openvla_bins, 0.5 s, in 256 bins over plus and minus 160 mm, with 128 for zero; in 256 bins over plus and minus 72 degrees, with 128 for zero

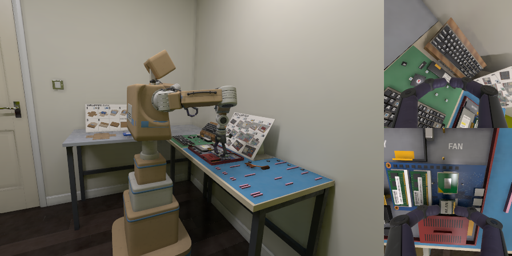R 175 177 1115, -2 97 23, 42 22 -88, 24, tips 0 -22 130, 0 19 130. L 32 -113 1623, 60 76 26, 76 -45 -47, 4, tips 0 11 130, 0 -10 131. Base. Camera 400, 4 -98 -19

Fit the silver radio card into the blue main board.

128 132 129 128 128 128 18 128 128 128 128 128 128 128 128 128 128 128 128 9 128 128 128 128 128 128 128 128 128
